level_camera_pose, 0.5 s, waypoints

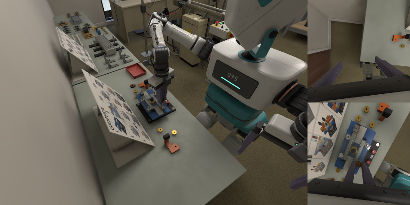R 16 555 538, 0 100 -1, 70 0 71, 23. L 303 444 153, 0 100 0, -70 0 71, 128. Base. Camera 651, -4 73 68, 100 5 0
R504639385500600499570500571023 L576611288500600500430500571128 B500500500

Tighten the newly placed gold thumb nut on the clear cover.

R504639385500600499573500569038
